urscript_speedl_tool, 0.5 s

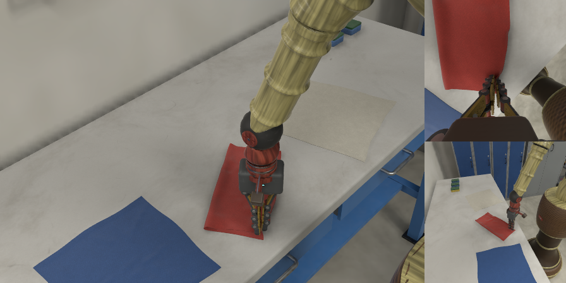R 43 847 727, -2 100 1, 99 2 -13, 1. Camera 868, -5 63 77, 100 8 0

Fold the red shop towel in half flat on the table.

speedl(in_tool([-0.002, -0.004, -0.027, 0.00, 0.00, 0.00]), a=5)
rq_move(252)
